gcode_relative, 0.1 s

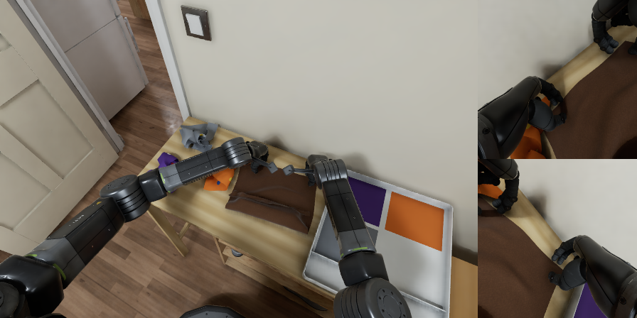R 681 -85 855, 1 0 -100, 94 34 1, 22, tips 15 28 124, 24 66 125, 6 66 125, -10 40 66, -21 39 60. L 648 91 855, 1 0 -100, -100 3 -1, 23, tips 15 -28 124, 23 -66 126, 6 -66 125, -10 -40 66, -21 -39 60. Base. Camera 182 -123 1613, 50 31 -81, 47 -88 -5

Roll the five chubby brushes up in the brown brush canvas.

T1 G91 G1 X0.0 Y0.0 Z0.0 A0.0 B0.0 C0.0 S23.3
T2 G91 G1 X0.0 Y0.0 Z0.0 A0.0 B0.0 C0.0 S22.7
